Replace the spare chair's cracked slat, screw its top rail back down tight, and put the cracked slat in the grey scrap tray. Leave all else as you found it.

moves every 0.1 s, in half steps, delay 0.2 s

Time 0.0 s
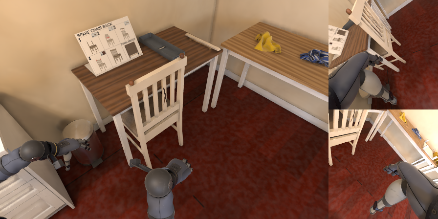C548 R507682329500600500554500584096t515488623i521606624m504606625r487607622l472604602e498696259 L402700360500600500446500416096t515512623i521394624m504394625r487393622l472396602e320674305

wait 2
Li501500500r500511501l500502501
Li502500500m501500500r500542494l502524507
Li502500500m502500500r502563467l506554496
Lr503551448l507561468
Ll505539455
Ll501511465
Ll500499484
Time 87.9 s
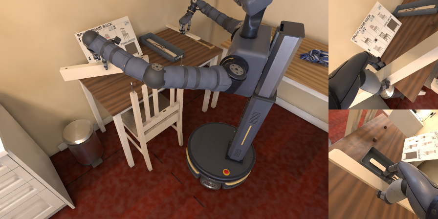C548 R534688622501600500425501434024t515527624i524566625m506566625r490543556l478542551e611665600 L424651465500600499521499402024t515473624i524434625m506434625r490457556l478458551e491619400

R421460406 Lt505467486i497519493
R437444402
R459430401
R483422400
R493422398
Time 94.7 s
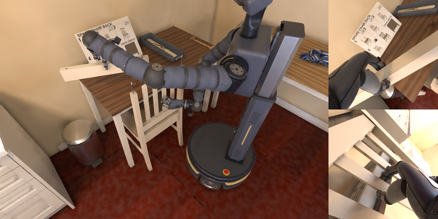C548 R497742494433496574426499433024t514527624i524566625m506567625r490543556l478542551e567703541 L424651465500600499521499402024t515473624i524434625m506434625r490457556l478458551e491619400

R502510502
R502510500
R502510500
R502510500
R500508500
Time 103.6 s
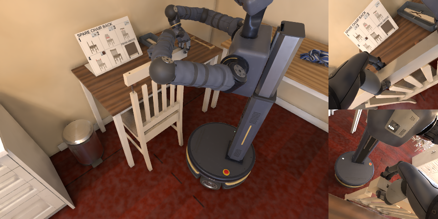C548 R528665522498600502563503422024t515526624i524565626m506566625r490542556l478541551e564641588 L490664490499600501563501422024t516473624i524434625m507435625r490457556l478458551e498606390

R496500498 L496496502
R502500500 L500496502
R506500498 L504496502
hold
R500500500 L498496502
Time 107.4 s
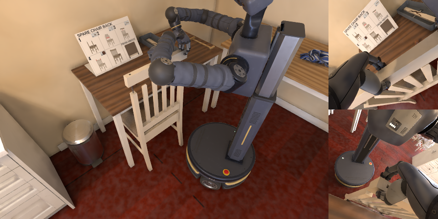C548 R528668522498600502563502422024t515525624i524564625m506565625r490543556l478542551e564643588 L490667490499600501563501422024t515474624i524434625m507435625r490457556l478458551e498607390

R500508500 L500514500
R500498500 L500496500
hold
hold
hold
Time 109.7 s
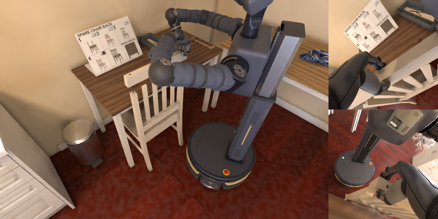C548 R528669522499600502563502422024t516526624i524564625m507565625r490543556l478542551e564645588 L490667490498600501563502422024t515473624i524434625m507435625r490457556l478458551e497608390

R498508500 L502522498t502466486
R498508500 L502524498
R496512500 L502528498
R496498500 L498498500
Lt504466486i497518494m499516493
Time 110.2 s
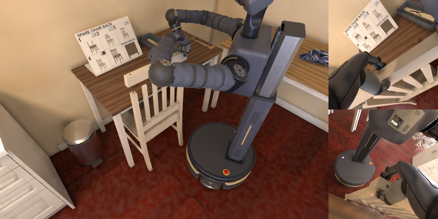C548 R528671522498600502563503422024t515525624i524564625m507565625r490543556l478542551e565645588 L490668490498600502563503422024t515473624i524434625m507435625r490457556l478458551e497609390

hold
L502492498
hold
hold
R500498502 L502500502
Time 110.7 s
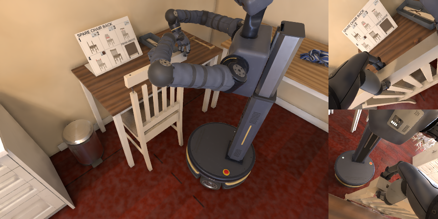C548 R528671522499600502563502422024t515526624i524564625m507565625r490543556l478542551e564645588 L490668490499600501563502422024t515473624i524434625m507435625r490457556l478458551e497609390

R502496502 L502502502
R502498498t505535486m499485494 L502502498
R502500496 L500500494
R498500498 L498498496
R498502500 L496498500
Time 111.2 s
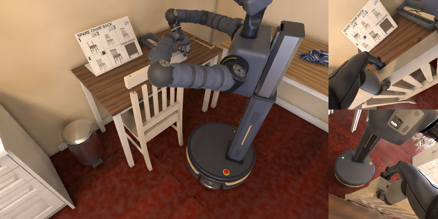C548 R528670522499600502563502422024t515526624i524564625m507565625r490543556l478542551e565645588 L490669490499600501563501422024t515473624i524434625m507435625r490457556l478458551e497609390

R502502502 L500498502
R506502500 L506498500
R504500500
R500500502 L502496500
L500496500
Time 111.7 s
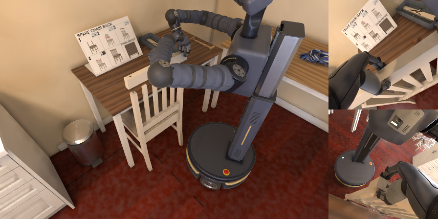C548 R528671522499600502563502422024t515526624i524564625m507565625r490543556l478542551e565645588 L490670490499600501563501422024t516473624i524434625m507435625r490457556l478458551e497610390

Lt502466486i498518494
R500500500
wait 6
R500502500 L502500498
R502506500 L502504498
R502510500 L500508498
R500510502 L500510498
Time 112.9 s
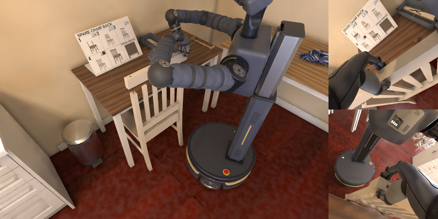C548 R528671522499600502563502422024t515526624i524564625m507565625r490543556l478542551e565646588 L490670490499600501563502422024t516473624i525434625m507435625r490457556l478458551e497610390

R500510502 L500510498
R502510500 L500510498
R502512502 L500510498
R502512502 L500510498
R502510502 L500510498
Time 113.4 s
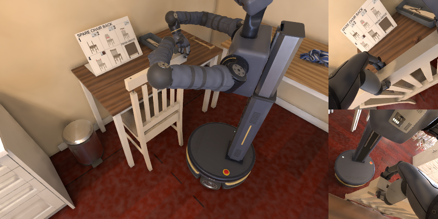C548 R528674522498600502563502422024t515526624i524564625m507565625r490543556l478542551e565647588 L490673490499600501563502422024t516473624i525434625m507435625r490457556l478458551e496612390

R502510502 L500510498
R502510502 L500510498
R502510500 L500508498
R502510500 L500508498e500498502
R502510500 L500508498e500498502
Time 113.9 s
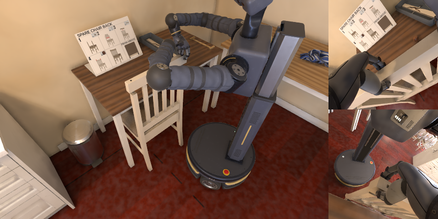C548 R528677522498600502563502422024t515526624i524564625m507565625r490543556l478542551e566649588 L490676490499600501563502422024t516473624i525434625m507435625r490457556l478458551e495613391

R502510502 L500508498e500500502
R502510500 L500508498
R502510500 L500508498
R502510500 L500510498t501467486i497517494
R502508500 L500510498
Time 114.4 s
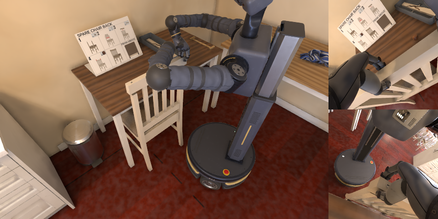C548 R528680522499600502563502422024t515526624i524564625m507565625r490543556l478542551e566650588 L490679490499600501563502422024t516473624i525434625m507435625r490457556l478458551e495614391

R502506500
Rt506536485m498484493
hold
hold
R502498502t504522493i498489496m500490496 L502498498t500479494i498511497m499510496
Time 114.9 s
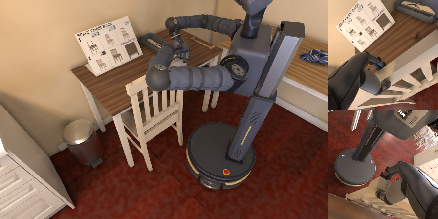C548 R528682522498600502563502422024t515526624i524564625m506565625r490543556l478542551e566651588 L490681490499600501563502422024t516473624i525434625m507435625r490457556l478458551e495615391

Rt501504499i500498499m501498499 Lt500496499i500502499m500502499
R502496502t500499500i500501500m501501500 L502496500t500501500i500499500m500499500
R502490500t500497500i500502500m500502500 L500486500t500502500i500498500m500498500
R502456500t500497500i500503500m500503500 L496438500500496500500t500503500i500497500m500497500
R498424502t500495500i500506500m500506500r500499501l500499501e488456498 L488398504500490500500t500506500i500494500m500494500r500501501l500501501
R483420519500494502500t500490500i500512500m500512500r500500503e486448496 L461416527498470496500t500512500i499489500m499489500r500500503
R465438539502488502500t500492500r500499504l501498505e486442494 L434462550496450492500t499509500r500501504l501502505
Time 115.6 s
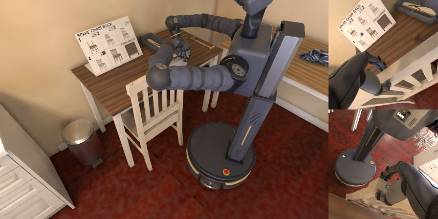C548 R528678522499600502563502422030t515522624i524567625m507568626r490543556l478542551e566650588 L489676490499600501564502423030t516477624i525431626m508432625r490457556l478458551e496613391

R448466556502484502500l501499504 L418494561496442492500r500501503l501501504
R438488564504480502500t500499500r501497504l501499506e486440488 L414504557496438492500t499500500r500502506l501502504e491484602
R436496564504478502500i500501500r500498504e486426484 L416506551496438492500l500501504e495490602
R438496566504480504500l500499504e483432479 L421504546498438494500t500499500r500501505l500500504e497502602
R438512566504476506500r500500502l500500502e477448473 L431516540498438494500r500500502e501512596
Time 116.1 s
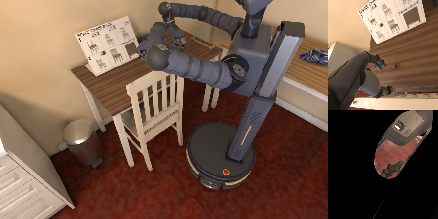C548 R517664533497600503572504430051t515514624i524579625m507580626r490541561l478540556e562635586 L472665501505600499590495457051t515487624i524420626m507421625r490459561l479461556e494604410

R436530564506474508500r500500502e473458467 L441530532500438494500r500500501e501522590
R446552556506472508500e473480471 L453546523500438494500e502532580
R459570543506470510500e479496477 L462558511500438494500e500540570
R477586527506470510500e488514490 L474568503502438494500e500546558
R490596512504474508500e494530500 L482574497504438496500e500548550
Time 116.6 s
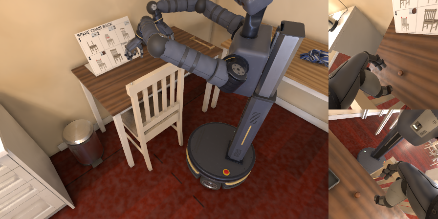C548 R499672551490599505587511451051t515514624i524579625m507580626r490540565l478539560e555622577 L454672511513599504597486520050t515486624i524420626m507421625r490460566l478461559e494611439

R498600506504476508500e496540504 L484578494502438496500e501554546
R498600504504480508500e496542504 L486582496502442494500e503562546
R500598500502488504500e494544500 L490602498502458496500e503570540
R502590496500494502500e494544496 L494612500502474498500e503572534
R502554498 L496574500
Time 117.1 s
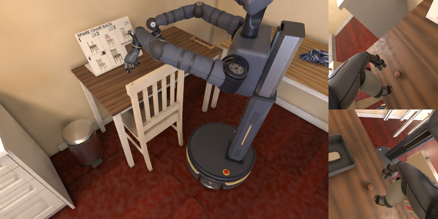C548 R496695555482598506594519471051t515514624i524579625m507580626r490540565l478539560e553630577 L449691511514598513573481565050t515486624i524420626m507421625r490460566l478461559e494623449

R500518500 L500524500500496500500
hold
hold
hold
hold
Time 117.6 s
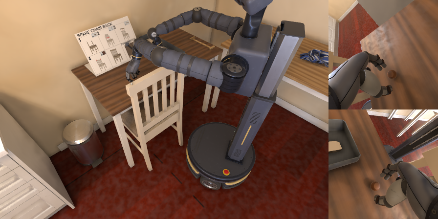C548 R496708555481598505594520473051t515514624i524579625m507580626r490540565l478539560e552636577 L448707511513598515564480574050t515486624i524420626m507421625r490460566l478461559e495633454

L496500500
R500498498
hold
hold
hold
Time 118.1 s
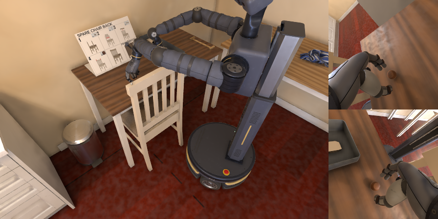C548 R496708554481598505594520473051t515514624i524579625m507580626r490540565l478539560e552636577 L448707511513598515564480574050t515486624i524420626m507421625r490460566l478461559e495633454

R500524500 L492526498
R500546502 L486550496
R498550502 L488556498
R498538500 L494542500
R502520498 L500522500
R502506500
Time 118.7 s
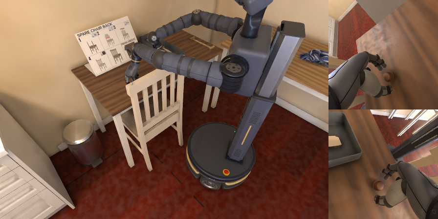C548 R496716555481598505594519473051t515514624i524579625m507580626r490540565l478539560e551641576 L446715511514598515564479574050t515486624i524420626m507421625r490460566l478461559e496639456

L500500500
hold
hold
hold
hold
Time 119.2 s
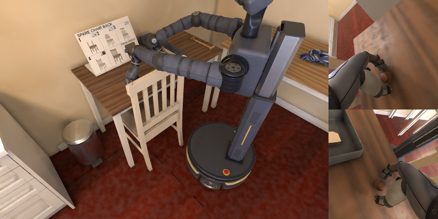C548 R496718554481598505594520473051t515514624i524579625m507580626r490540565l478539560e551642575 L445718511513598515564480574050t515486624i524420626m507421625r490460566l478461559e496641457

L502498500
L504498500
L502500498
R502498498
hold
R500500500
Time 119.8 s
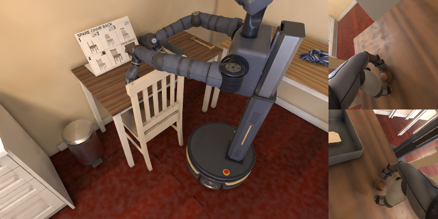C548 R496718554481598505594520473051t515514624i524579625m507580626r490540565l478539560e551642576 L446718511513598515564480574050t515486624i524420626m507421625r490460566l478461559e496641456

Rt500509500i500492500m500491499 Lt500492500i500509500m500509500
R500500500t500512500i500488500m500487499 L502500500t500488500i500512500m500512500
R500498500t500512500i500488500m500487500 Lt500488500i500513500m500512500
Rt500510500i500488500m500488500 Lt500489500i500512500m500512500
Rt500509500i500495500m500495500 Lt500491500i500506500m500506500
